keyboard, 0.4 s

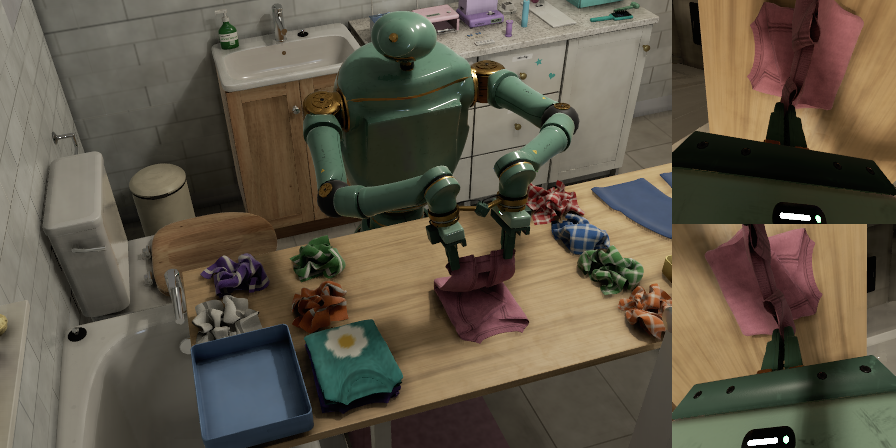R 199 1090 1219, 17 98 -13, 21 -16 -96, 4. L 327 1090 1247, -4 98 -18, -23 17 96, 3. Base. Camera 1243, -4 62 79, 100 7 0

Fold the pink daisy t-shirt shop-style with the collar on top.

R> a17 r26 w63 i2 j1 L> a13 r28 w63 i3
